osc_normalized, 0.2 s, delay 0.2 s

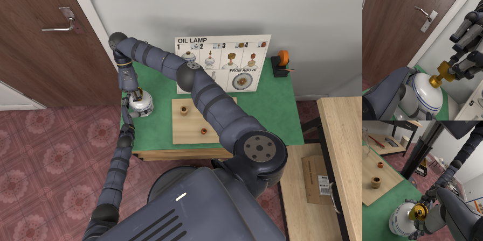R 556 -140 911, -2 1 -100, -89 46 3, 41, tips 15 18 124, 24 73 125, 7 75 125, -10 43 56, -22 42 51. L 556 -131 807, 20 -94 -26, -98 -21 0, 96, tips 15 18 119, 21 -107 123, 4 -109 123, -12 -106 122, -28 -104 103. Base. Camera 132 -56 1753, 23 -18 -96, -61 -79 0

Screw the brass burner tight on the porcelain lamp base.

[0.002, 0.003, 0.004, 0.000, 0.000, 0.000, 0.46, 0.000, 0.000, 0.000, 0.000, 0.000, 0.000, 0.000, 0.000, 0.000, 0.000, 0.000, 0.000, 0.000, 0.000, 0.000, 0.000, 0.000, 0.000, 0.000, 0.000, 0.000, -1.00, 0.000, 0.000, 0.000, 0.000, 0.000, 0.000, 0.000, 0.000, 0.000, 0.000, 0.000, 0.000, 0.000, 0.000, 0.000, 0.000, 0.000, 0.000]
